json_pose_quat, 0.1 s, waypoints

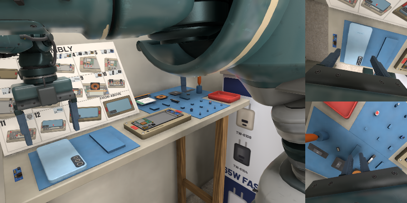R 477 -204 50, -3 -2 -100, -75 66 1, 20. L 362 341 74, 0 0 -100, 1 -100 0, 92. Base. Camera -116 395 271, 77 -56 -31, -60 -80 -6
{"right": {"position": [0.477, -0.204, 0.050], "rotation": [0.017, 0.410, -0.912, 0.004], "gripper": 0.020}, "left": {"position": [0.362, 0.341, 0.074], "rotation": [0.002, -1.000, -0.003, -0.001], "gripper": 0.092}, "base": [0.000, 0.000, 0.000]}

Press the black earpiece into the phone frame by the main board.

{"right": {"position": [0.494, -0.241, 0.047], "rotation": [0.018, 0.390, -0.921, 0.007]}, "left": {"position": [0.362, 0.340, 0.074], "rotation": [0.002, -1.000, 0.002, -0.001]}, "base": [-0.001, 0.000, 0.000]}
